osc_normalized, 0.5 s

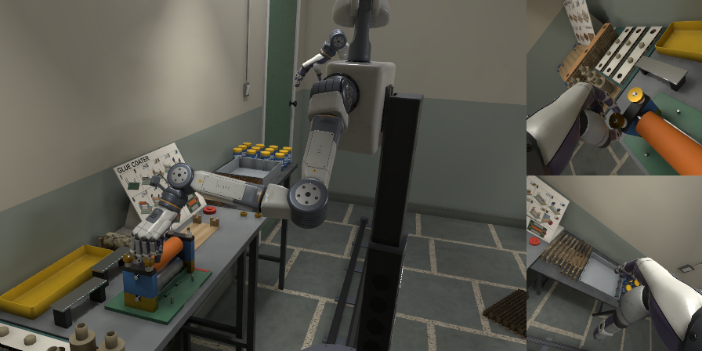R 340 -422 515, 0 0 -100, 100 0 0, 96, tips 15 -12 123, 21 106 124, 4 106 125, -13 107 122, -28 104 102. L 400 627 158, 0 0 -100, -30 -95 0, 11, tips 7 -29 124, 21 -65 125, 6 -45 69, -10 -42 62, -22 -41 56. Base. Camera -241 1412 701, 37 -88 -30, -91 -40 4

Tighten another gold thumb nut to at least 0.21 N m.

[0.000, 0.000, 0.000, 0.000, 0.000, 0.000, -1.00, 0.000, 0.000, 0.000, 0.000, 0.000, 0.000, 0.000, 0.000, 0.000, 0.000, 0.000, 0.000, 0.000, 0.000, 0.000, 0.000, 0.000, 0.000, 0.000, 0.000, 0.000, 0.97, -0.063, 0.067, 0.021, 0.058, -0.065, 0.027, 0.000, 0.000, 0.000, 0.000, 0.000, 0.000, 0.000, 0.000, 0.000, 0.000, 0.000, 0.000]
